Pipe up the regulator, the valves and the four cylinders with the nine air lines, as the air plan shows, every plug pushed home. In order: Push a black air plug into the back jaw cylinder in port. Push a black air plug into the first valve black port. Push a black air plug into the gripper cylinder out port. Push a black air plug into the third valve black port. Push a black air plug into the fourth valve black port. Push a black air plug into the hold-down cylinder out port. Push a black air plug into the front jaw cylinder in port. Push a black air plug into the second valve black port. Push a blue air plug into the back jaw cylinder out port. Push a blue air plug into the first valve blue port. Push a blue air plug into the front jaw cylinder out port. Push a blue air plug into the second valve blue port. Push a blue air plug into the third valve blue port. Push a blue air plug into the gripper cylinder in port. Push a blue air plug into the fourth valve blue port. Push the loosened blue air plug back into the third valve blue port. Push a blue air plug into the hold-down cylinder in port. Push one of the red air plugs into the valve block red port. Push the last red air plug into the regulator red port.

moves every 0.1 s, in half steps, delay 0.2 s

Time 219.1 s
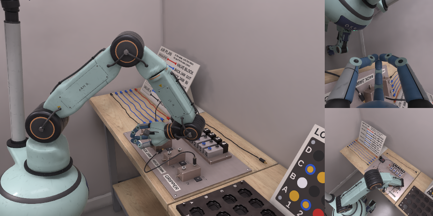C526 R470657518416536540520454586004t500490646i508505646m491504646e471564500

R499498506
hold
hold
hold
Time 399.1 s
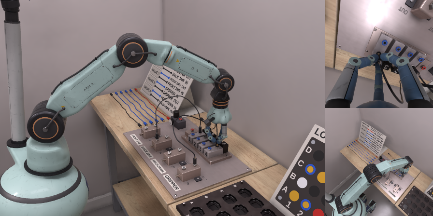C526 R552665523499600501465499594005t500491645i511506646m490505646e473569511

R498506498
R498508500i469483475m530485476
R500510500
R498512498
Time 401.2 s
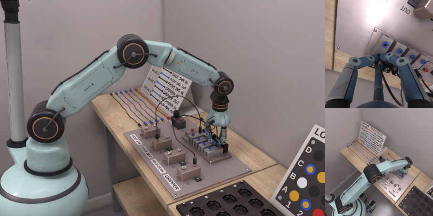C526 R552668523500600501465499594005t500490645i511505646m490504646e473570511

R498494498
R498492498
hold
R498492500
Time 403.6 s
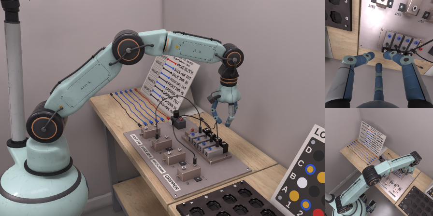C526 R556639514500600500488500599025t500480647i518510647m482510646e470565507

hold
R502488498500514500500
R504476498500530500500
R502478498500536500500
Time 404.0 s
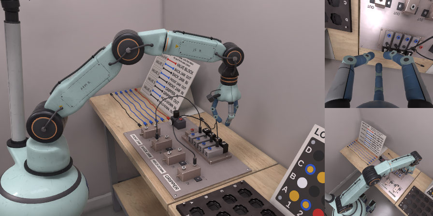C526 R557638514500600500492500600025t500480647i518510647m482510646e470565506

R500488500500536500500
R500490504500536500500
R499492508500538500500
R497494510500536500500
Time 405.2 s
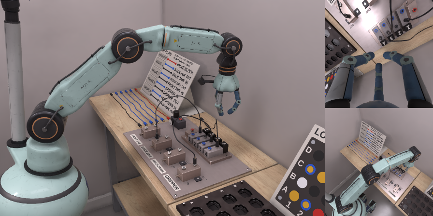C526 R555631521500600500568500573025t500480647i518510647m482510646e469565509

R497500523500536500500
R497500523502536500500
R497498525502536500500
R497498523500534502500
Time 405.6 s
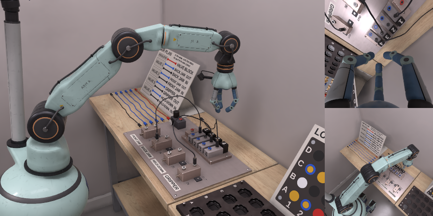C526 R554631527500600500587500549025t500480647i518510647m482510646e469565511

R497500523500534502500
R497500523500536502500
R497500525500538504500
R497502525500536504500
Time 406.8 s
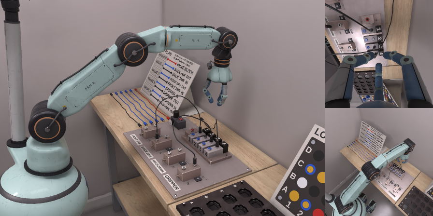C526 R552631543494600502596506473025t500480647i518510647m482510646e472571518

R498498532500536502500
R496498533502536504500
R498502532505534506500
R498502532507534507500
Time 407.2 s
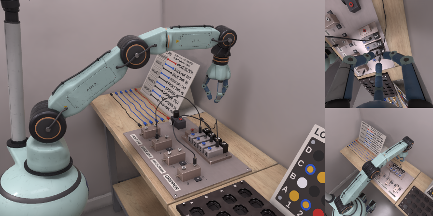C526 R551631550493600505585508448025t500480647i518510647m482510646e473574521

R498502532511532509500
R496504533513532509500
R496506533515534508500
R496508535515534508500
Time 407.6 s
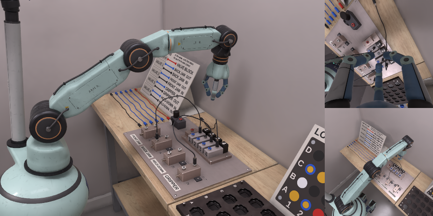C526 R551631557489598513569517430025t500480647i518510647m482510646e475577522

R496510537513532509500
R497510541513532509500
R497512541513532509500
R497512541515532508500
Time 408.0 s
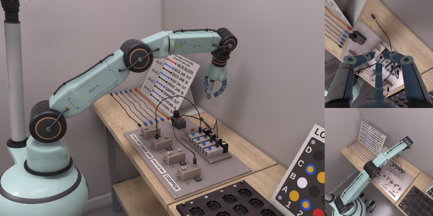C526 R550633566488596526549529417025t500480647i518510647m482510646e475577522

R495512541515532508500
R495516545517532508500
R495520547519530506500
R496524551523524505500
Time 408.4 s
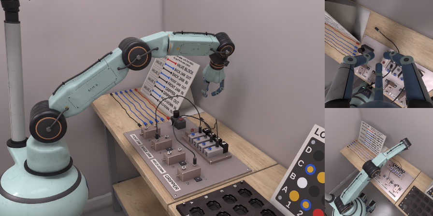C526 R549636575489591539525541412025t500480647i518510647m482510646e473575523

R496530555527522503500
R498540555526520501500
R498544555526520501500
R498548553528520501500
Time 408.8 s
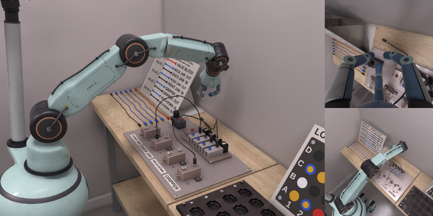C526 R548643587495582556509557418025t500480647i518510647m482510646e471572524

R497552549528518501500
R499560542522514502500
R500562534516508500500
R501564528512504499500
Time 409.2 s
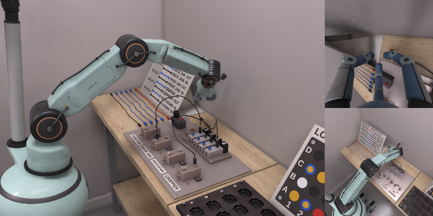C526 R548654599502571571497571429025t500480647i518510647m482510646e472575526

R503570524510502499500
R502570516508500499500
R501568506
R498556498
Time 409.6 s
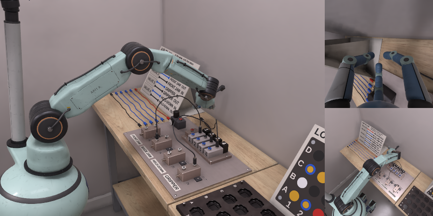C526 R548668604503565576496576435025t500480647i518510647m482510646e476584529

R498538498
R498520498
hold
hold
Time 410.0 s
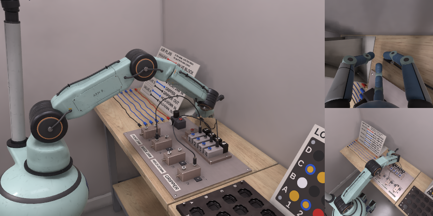C526 R548677604503565576497576435025t500480647i518510647m482510646e478588529

hold
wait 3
R502502500500496500500t500501500i499500500m501499500
R502504498502494500500
R502508498502490500500
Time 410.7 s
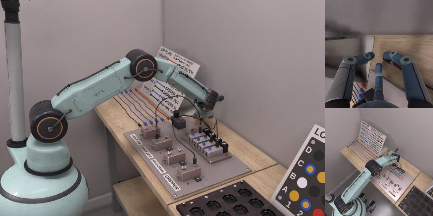C526 R548677604503565576497576435025t500480647i518510647m482510646e479589529

R504508498502488500500
R502510496502488500500
R499512494502488500500
R500510496
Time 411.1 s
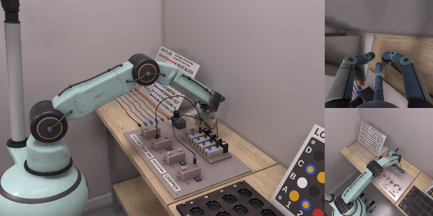C526 R548679603496564577503577437023t500481647i517510647m483509646e481594529

R500510500
R498510500
R498510498
R500506498
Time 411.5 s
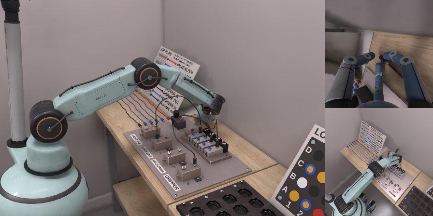C526 R548681603494563577505577437023t500481647i517510647m483509646e482596529

R500504500
hold
hold
hold
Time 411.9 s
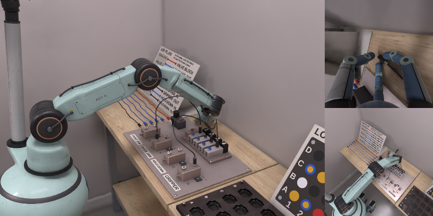C526 R548682602494563577505577437023t500481647i517510647m483509646e482597529

hold
hold
R500502500
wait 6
R500504502
hold
R498504502
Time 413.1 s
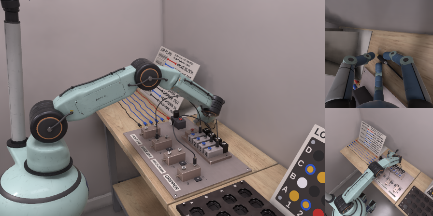C526 R548682602494563577505577437022t500481647i517509647m483509646e482597529

Ri500501500
Rm500501501
hold
Rm499502501
Ri500502500
hold
Rm499503501
Ri493497501m507497501
hold
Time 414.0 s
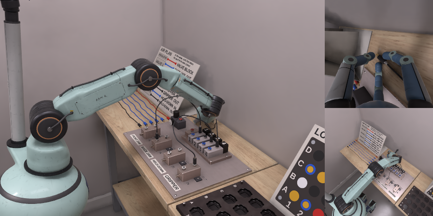C526 R547683603494563577505577437022t500481647i517509646m484509646e482597529

hold
Ri497501501m503501501
Ri498503500
hold
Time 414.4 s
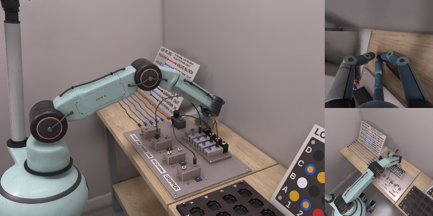C526 R547683603494563577505577437016t500481647i513506648m487506649e482597529

hold
hold
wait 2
R500498500
R500494500
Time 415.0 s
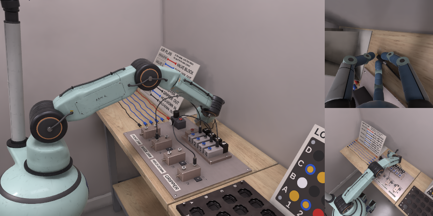C526 R547683603494563577505578437016t500481647i513507648m488506649e482597529

R500490500
R500486498i498500499m504499499
R502484496m505498499
R502482496i497499499m506498499
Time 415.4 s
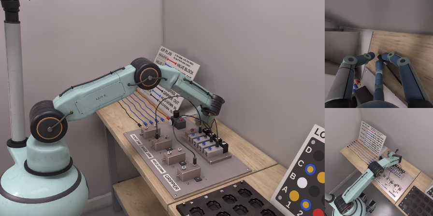C526 R547680602494563577505577437017t500481647i513509648m488507649e482596529

R499482494
R499482494m505499500
R500488496i496498499
hold
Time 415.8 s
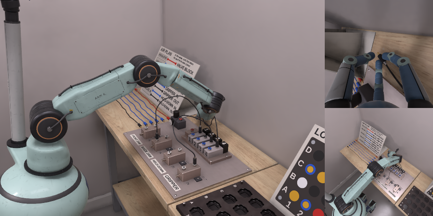C526 R547677601494563577505577437016t500481647i514509649m489506650e481593528

hold
hold
hold
hold
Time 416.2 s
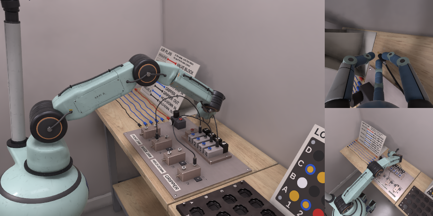C526 R547676601494563577505577437016t500481647i514509649m489506651e481592528

R500486498
R499472494498500500500
R499456490496500500500
R500446486494500501500
R500444482492498499500
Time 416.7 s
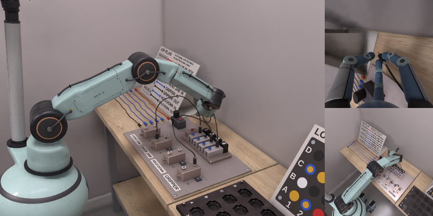C526 R547671600494564576504577436016t500481647i514509649m489506651e479588527

R500444480488496499500
R500444480486496500500
R502444478484496498500
R499446476484496498500
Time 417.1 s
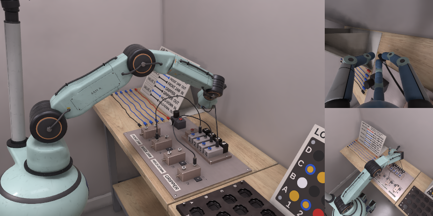C526 R547657595493571570507570429016t500481647i514508649m489506651e476581525

R497446474484494498500
R497448474484494500500
R499452472484494500500
R499450472482492498500
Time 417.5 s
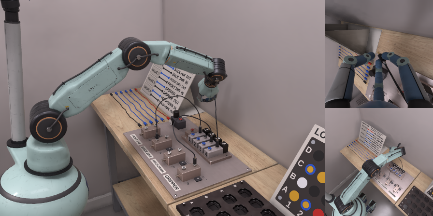C526 R547648590492578562510562422016t500481647i514508649m489506651e473575524

R497450470481488496500
R495454470483484496500
R496456466483482496500
R496456466483482496500
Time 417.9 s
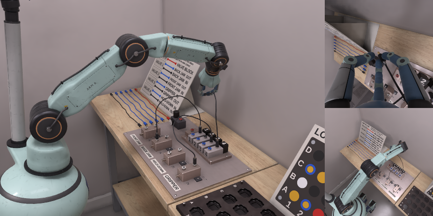C526 R546637583490586550518551416016t500481647i514508649m489506651e471572523

R496456466483482496500
R494458464481482494500
R494462462481480494500
R490466463483478494500
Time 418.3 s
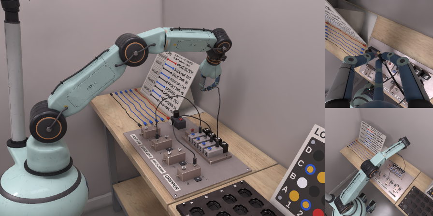C526 R545628575488592537532539414016t500481647i514508649m489506651e471572523

R486472463485476496500
R482476466487472495500
R484480470491470493500
R485482472493470493500
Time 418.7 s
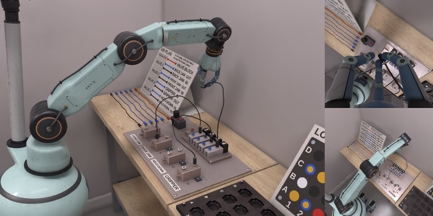C526 R542621566486596525549528418016t500481647i514508649m489506651e470569522

R483482472493470495500
R481482472493468495500
R481484472493468493500
R479484474491470493500
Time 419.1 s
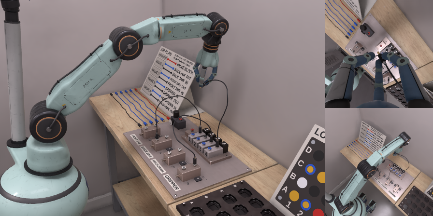C526 R538617559487598516570521432016t500481647i514508649m489506651e466564521

R479486474491470495500
R481492474493470495500
R483494472493470493500
R483496472493470493500
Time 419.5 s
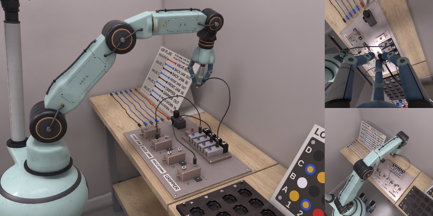C526 R534615553489599508585514449016t500481647i514508649m489506651e460558519

R481498474495470494500
R481500474497470494500
R481500474499472494500
R488500483500482496500
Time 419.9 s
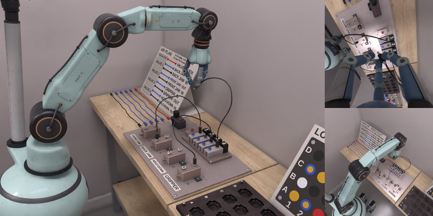C526 R530615547492600504595508469016t500481647i514508649m489506651e454552517

R495500494
hold
R500500502
R498500500500498500500
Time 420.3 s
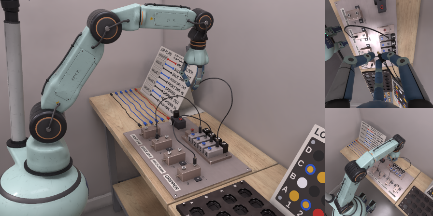C526 R529615546493600503596507474016t500481647i514508649m489506651e451550516

R497500494500492498500
R495498489500486496500
R490498479500478496500
R487500473499472494500
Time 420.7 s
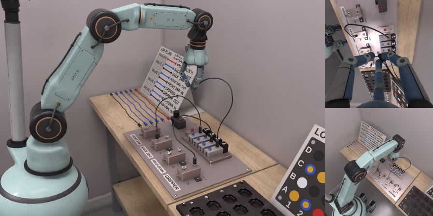C526 R529615545495600503598506479016t500481647i514508649m489506651e450549516

R487502471499468494500
R487500471499468494500
R487502473501468492500
R489502475501468492500
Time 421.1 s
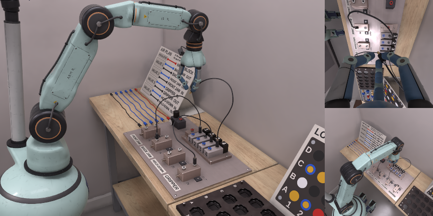C526 R526615538499600502600501505016t500481647i514508649m489506651e444545513

R489502475499468494500
R489504475499468494500
R491506475499470494500
R491504477499470492500
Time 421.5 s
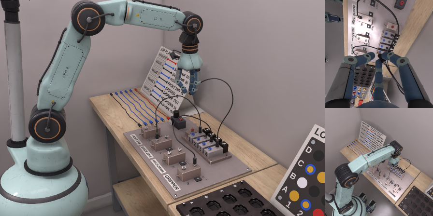C526 R524616533503600502597496526016t500481647i514508649m489506651e438541510

R491504477503470492500
R491504475505468493500
R493506475505468493500
R497508474507470493500
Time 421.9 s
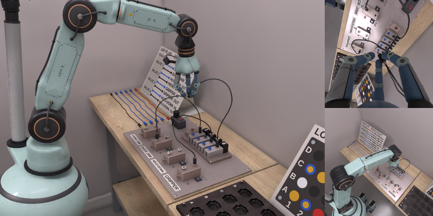C526 R522617528508600506588490547016t500481647i514508649m489506651e433539508

R497510474507470493500
R495510472507470491500
R493512475507470491500
R495514476507470493500
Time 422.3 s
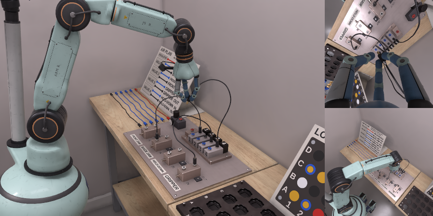C526 R521619523512598514574482565016t500481647i514508649m489506651e430537505

R497516476507470493500
R498516478507470493500
R498516480507470493500
R498520482507470493500
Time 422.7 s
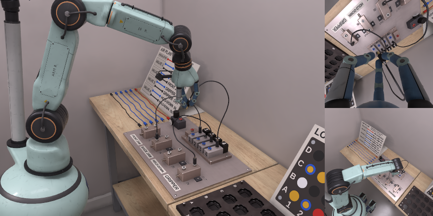C526 R521622518513597522556475579016t500481647i514508649m489506651e429537504

R500524484509470493500
R500528484513472492500
R502534484517474492500
R502542484517476494500
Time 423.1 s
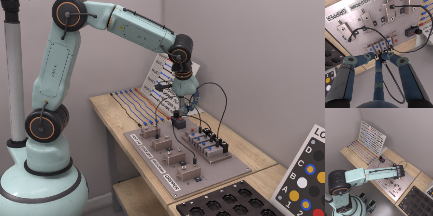C526 R520627515512594532536466587016t500481647i514508649m489506651e432537502

R503548488518476496500
R501550490517476494500
R499554492517478494500
R498554496516482496500
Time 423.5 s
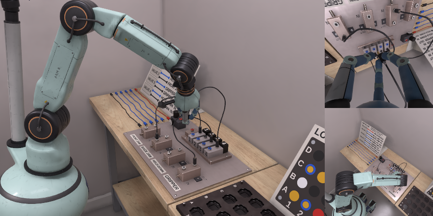C526 R521637512509588546518453586016t500481647i514508649m489506651e440541498

R494550501512490499500
R492550503508496499500
R489548507506500499500
R487546510504500498500
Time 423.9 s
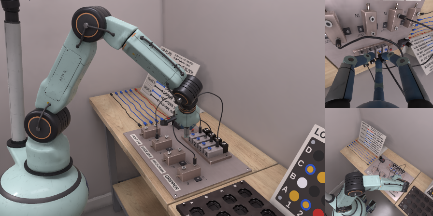C526 R520648512506583555510445583016t500481647i514508649m490506651e448545495

R483546510502502496500
R481542510501506494500
R483532510499506492500
R487522506
